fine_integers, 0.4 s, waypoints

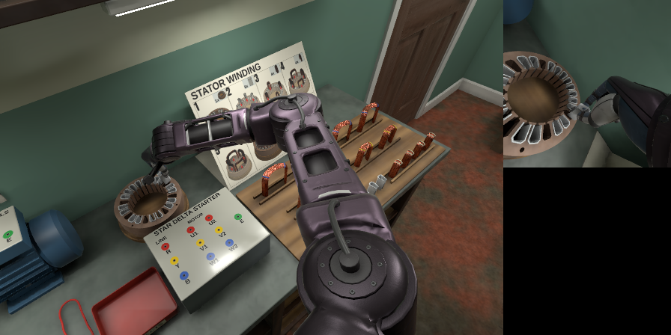R 563 -384 108, 2 -15 -99, 98 -17 4, 1, tips 13 29 105, 13 49 105, 5 37 56, -9 35 50, -18 34 45. Base. Camera 106 -46 674, 32 -59 -74, -90 -44 -4
56273,-38400,10784,23081,19415,-1207,106,1267,2903,10462,1349,4884,10548,520,3654,5630,-853,3468,5007,-1825,3401,4497,0,0,0

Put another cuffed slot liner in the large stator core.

56315,-38319,10368,23084,19418,-1196,33,1409,3561,10276,1448,4199,10336,511,3641,5685,-857,3479,5000,-1805,3403,4485,21,38,5
